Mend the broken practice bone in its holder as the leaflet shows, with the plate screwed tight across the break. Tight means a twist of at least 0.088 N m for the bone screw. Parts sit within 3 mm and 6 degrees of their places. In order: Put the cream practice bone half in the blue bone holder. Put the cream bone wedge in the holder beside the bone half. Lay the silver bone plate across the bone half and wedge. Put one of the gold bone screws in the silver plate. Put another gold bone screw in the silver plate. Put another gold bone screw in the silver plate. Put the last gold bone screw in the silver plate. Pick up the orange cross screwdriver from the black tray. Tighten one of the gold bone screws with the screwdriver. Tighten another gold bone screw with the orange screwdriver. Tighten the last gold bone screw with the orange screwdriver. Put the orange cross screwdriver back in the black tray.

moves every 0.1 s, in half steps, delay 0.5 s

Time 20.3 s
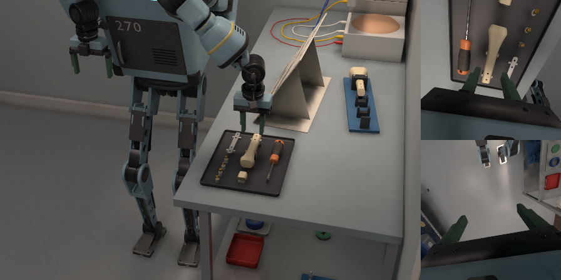C534 R401716680501600499596499471110e377593706 L530744630500600500404500527046e476634640

L500540500e492548491
L500530502
L500518498
L500516500
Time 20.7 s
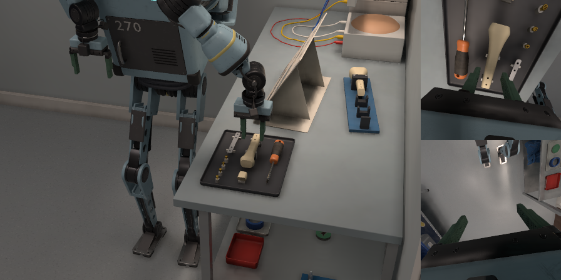C534 R401716681501600499596499471110e377592706 L530753630500600500404500527046e477641637

L500508500
L500506500
hold
hold
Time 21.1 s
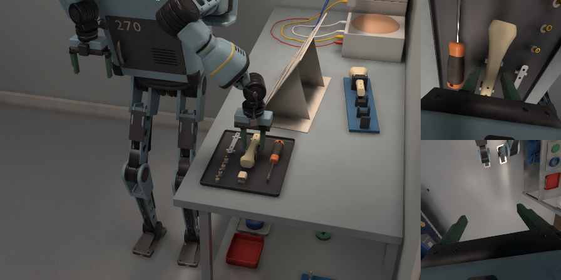C534 R401716681501600499596499471110e377592706 L530760630500600500404500527046e477649635

L500500500500500500460
L500500500500500500460
L500498500500500500461
hold
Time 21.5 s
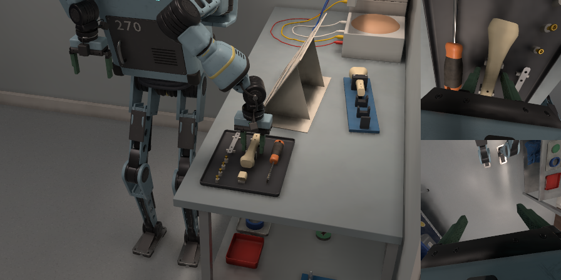C534 R401716681501600499596499471110e377592706 L530761629500600500404500527046e477650635

L500500500
hold
hold
hold
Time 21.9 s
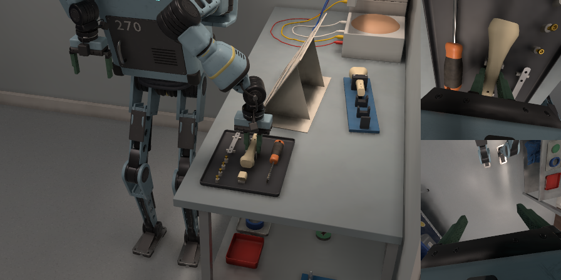C534 R401716680501600499596499471110e377592706 L530761629500600500404500527025e477650635

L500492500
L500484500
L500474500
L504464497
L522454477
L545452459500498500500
